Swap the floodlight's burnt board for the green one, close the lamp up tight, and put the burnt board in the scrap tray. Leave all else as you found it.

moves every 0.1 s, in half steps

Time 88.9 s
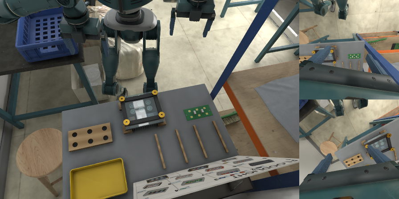C560 R456624363499600500600501495110e388595385 L543616381500600500600500494110e598557431

hold
B501501504
B503502515
B506504530
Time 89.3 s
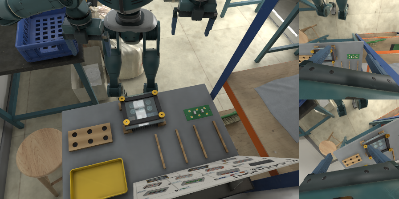C560 R458624362499600500600501496110e390595383 L544616382500600500600500496110e599557433

B510506544
B512508555
B513510563
B514511569
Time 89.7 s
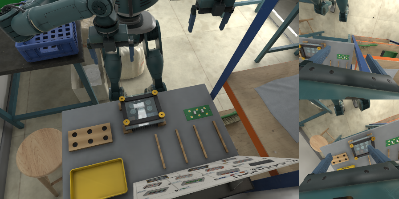C560 R481624354499600500599501515110e408595364 L562616390500600500599500515110e606557447

B515511571
B515510571
B514509565
B512509557
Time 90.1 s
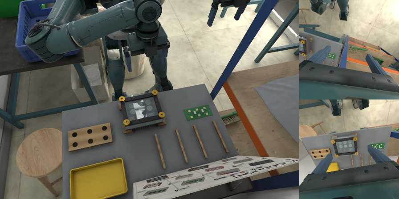C560 R509624350499600500594501535110e435595345 L581616402500600500594500535110e611557468

B510507548
B507505536
B504503521
hold
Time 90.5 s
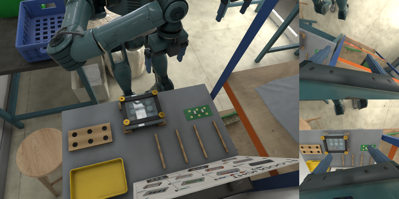C560 R521624350499600499590501544110e451595337 L588616409500600500590500544110e612557479

hold
B500500500
hold
L505500503
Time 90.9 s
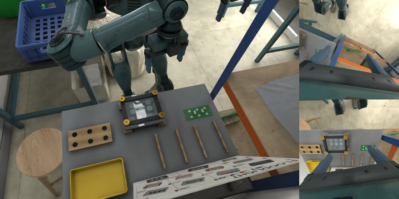C560 R521624350500600499590501544110e451595337 L588616409500600500590500543110e612557480

L507500504499498502500
L510500508497494503500e503512520
L515500511495494503500e500512527
L517500512495494503500e503518530
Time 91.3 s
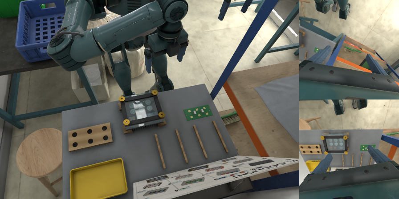C560 R521624350500600499590501544110e451595337 L590616411497600497588504547110e613560484

L518502514495492505500e506526532
L518504516494492508500e507532535
L519506518492494508500e507538537
L517510519492494510500e508544535
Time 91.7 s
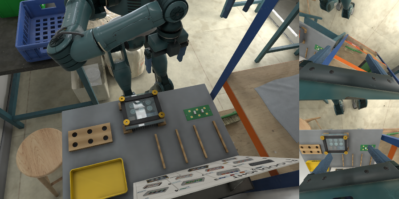C560 R521624350500600499590501544110e451595337 L594617414491599492585512551110e614567491

L512514516493494512500e510552533
L507516511491498513500e511556528
L502518508491500514500e513564521
L497520503491502514500e514566515
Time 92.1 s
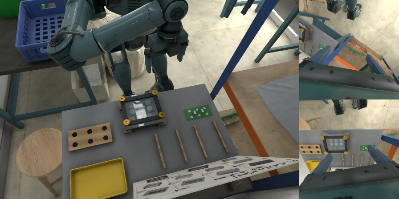C560 R521624350500600499590501544110e451595337 L595621416481597485583524551110e617580497

L489524497489506515500e514570505
L479524491489512515500e515568494
L471522484491516514500e520570481
L466520479491520514500e519568469
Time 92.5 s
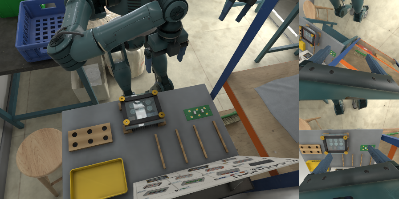C560 R521624350500600499590501544110e451595337 L590626414468593480584537540110e620595496

Re500502502 L459520475493524512500e520564456
L452516471492526508500e520556448
L447510468491530504500e518542438
L443508470494532501500e517538426
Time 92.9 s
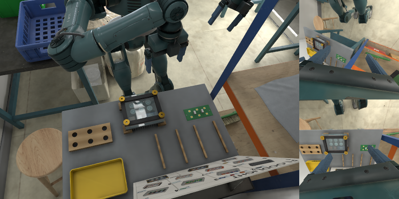C560 R521624350500600499590501544110e452595337 L580629407459590482588544519110e624608485

L444504472495534497500e514520421
L442502473495536495500e511510419
L445500476496534491500e507496418
L446502482497534486500e506488422
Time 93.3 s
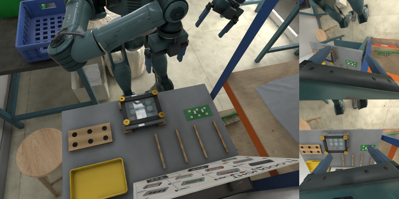C560 R521624350500600499590501544110e452595337 L569629403460591490592540497110e627610467

L452502487496534484500e498478422
L458500490498532482500e497474429
L463500491497530480500e494466432
L469504493499526480500e491460438
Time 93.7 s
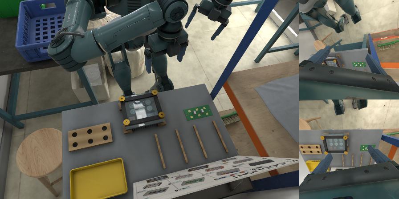C560 R521624350500600499590501544110e452595337 L558630400473596497592525470110e626604450

L476502495499524480500e490460449
L483502498499522480500e487458456
L487504499499518480500e487460462
L491502498499514480500e485464464
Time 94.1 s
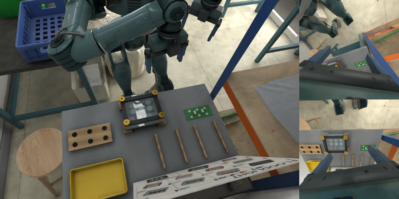C560 R521624350500600499590501544110e452595337 L555631400487599500590512458110e623595440

L494500499500512482500e484466469
L496502501501512485500e489470480
L500502500500508490500
L500500498501504494500
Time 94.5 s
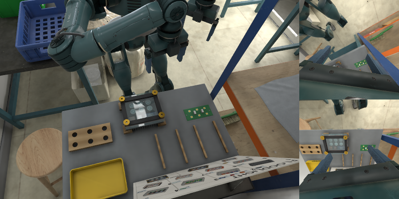C560 R521624350500600499590501544110e452595337 L554631399499600500587501450110e621589435

L500500500501502496500e497490495
L500500500
hold
hold
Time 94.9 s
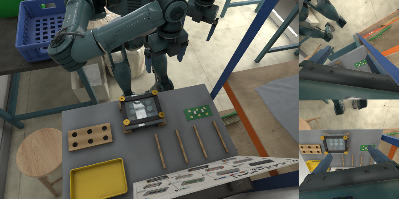C560 R521624350500600499590501544110e452595337 L554631399500600500586500449110e620588434

R497504497500516500460e486478501
R492508492500536500460e476458504
R485514487500564500460e463444507
R481522480502588500460e463460507
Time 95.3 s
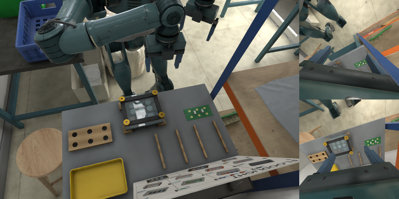C560 R519626348499600499600501509085e447588337 L554631399500600500586500449110e620588434

R478524477502602500460
R475526475500610500464 L497502497500500500460
R475526475500612500500 L491506488500500500460
R475528473500610500500 L480516476500500500460
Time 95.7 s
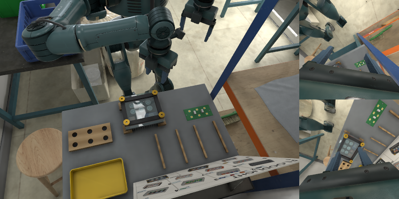C560 R513632342500600500574500433049e439587338 L553632398500600500586500450095e619588432

R475528475502610500500 L462530454500500500460
R475528475502612501500e468502504 L447542433500500500460
R475526473500610502500 L438546422500500500463
R475526473500610500500 L435548419
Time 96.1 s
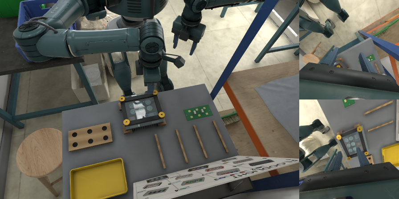C560 R508638337500600501499501400044e433588339 L541641383500600501586500450059e610591417

R475526475500610500500 L435550417
R475526475500612502500 L435550417e433516434
R475526475500612502500e477502506 L435550417e427518437
R475526475500610500500 L435548417496498501500
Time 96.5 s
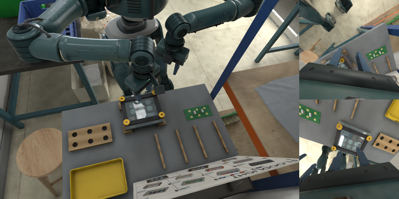C560 R502644331500600501424501435044e428590340 L527652365500600501586500450044e595596401

R475526475500610500500 L436548421
R475528475500610502500 L443546427
R475528473500612502500 L456534445
R475526475500612500500 L473520463
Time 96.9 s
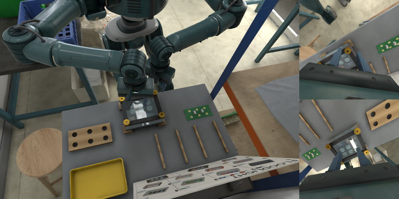C560 R497650326500600500400500502044e423592341 L516660352500600500587500450044e579601392

R476526477500610500500e483500506 L488508482
R475526475500612502500e483500506
R475526473500610502500 L500500498
R475528473502610501500
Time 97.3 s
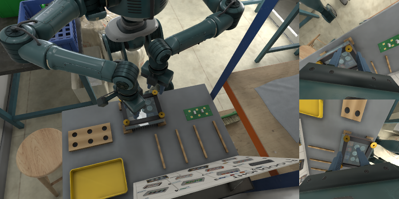C560 R491656320500600500443500582044e419593342 L514661350500600499587500450044e577602392

R475526475502608500500 L500500500
R478524478500598500500
R484518483500574502500
R489510490500548502500
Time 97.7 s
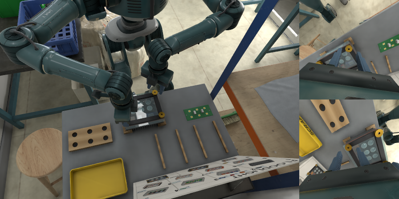C560 R487661316500600500504500600044e417596343 L514661350500600499587500450044e577602392

R495504495500522500500
hold
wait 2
R500500502500500500500
hold
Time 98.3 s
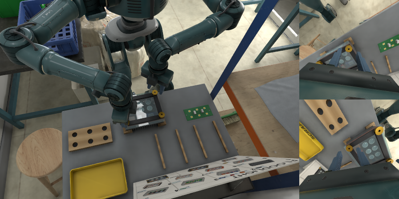C560 R486661315500600500510500599044e417596343 L514661350500600499587500450044e577602392

hold
hold
R500510500 L499508502
R500520500 L499516502
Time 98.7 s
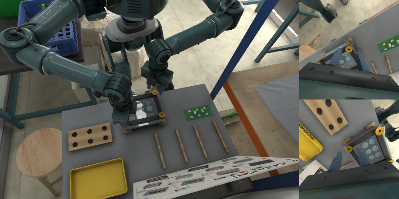C560 R486662316500600500510500599044e417596343 L514662350500600499587500450044e577602392

R500530500e505506497 L499526502
R500536500500500500496e504506499 L501532504500500500496
R500532500 L500528502
R500518500 L500518500
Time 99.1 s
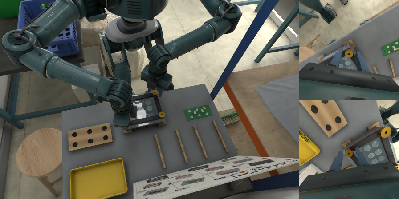C560 R486669316500600500510500599040e417598342 L514668350500600500587500450040e577606392

R500506500
hold
R500500500
R500500500500500500460 L500500500500500500460
